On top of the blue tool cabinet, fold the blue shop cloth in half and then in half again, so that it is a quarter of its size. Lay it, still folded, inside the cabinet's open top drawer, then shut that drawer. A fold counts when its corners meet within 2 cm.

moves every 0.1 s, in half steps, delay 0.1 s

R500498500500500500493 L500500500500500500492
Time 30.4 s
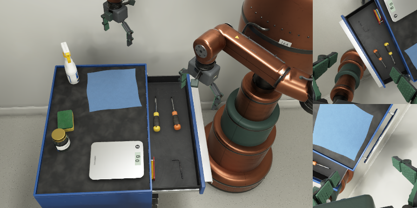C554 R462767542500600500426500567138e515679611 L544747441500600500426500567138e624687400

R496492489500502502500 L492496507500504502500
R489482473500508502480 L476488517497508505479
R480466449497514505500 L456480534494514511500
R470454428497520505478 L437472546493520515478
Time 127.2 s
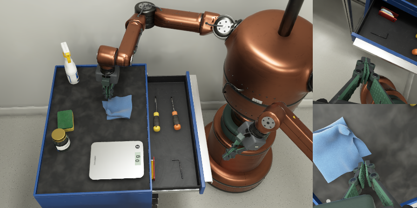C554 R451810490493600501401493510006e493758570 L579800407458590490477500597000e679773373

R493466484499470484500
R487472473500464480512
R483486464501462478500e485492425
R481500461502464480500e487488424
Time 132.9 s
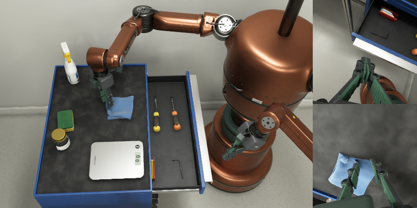C554 R451807479505600494435508575035e491756561 L579800407458590490477500597000e679773373

R500514500
R500510500
hold
R502506500500500500504
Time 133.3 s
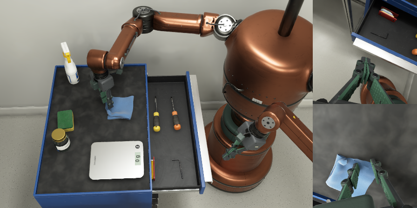C554 R450810480505600494435508575035e491757561 L579800407458590490477500597000e679773373

R502506498500504500500
R503506496500508500511
R504506493500512500500
R504506493502514500509
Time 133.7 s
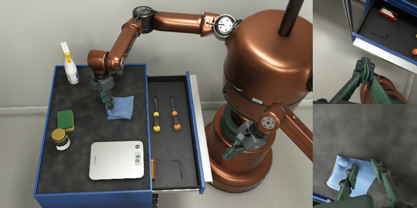C554 R451810479505600494437508577045e491757561 L579800407458590490477500597000e679773373

R504506491502514500500
R504506491502512500506
R504506491500510500500
R504506493500508500500
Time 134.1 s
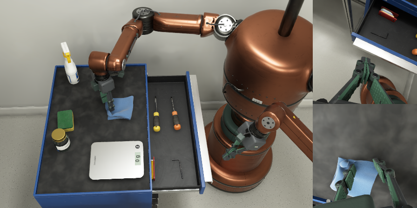C554 R451810478503600495443506582056e490758559 L579800407458590490477500597000e679773373

R503506495
hold
hold
hold
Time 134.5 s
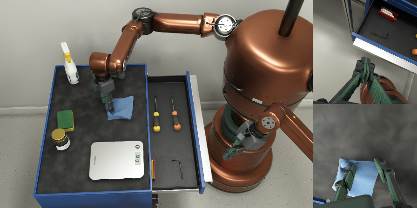C554 R451810477503600495445506584057e490758559 L579800407458590490477500597000e679773373

R502506498500502500504
R503506495502502500509
R503506495
R503504495502502500505
R503504495500502500500
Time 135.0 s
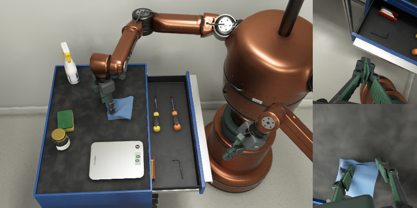C554 R452810476502600496446505584066e490758558 L579800407458590490477500597000e679773373

R503504495500502500500
hold
hold
hold
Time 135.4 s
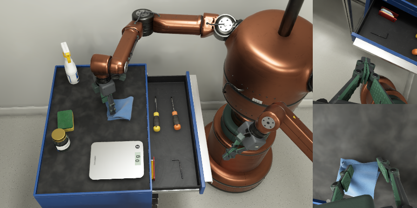C554 R452810475502600497447504585070e490758557 L579800407458590490477500597000e679773373

R502488500
R502472500
R504460503498498500500
R505460505500490500503
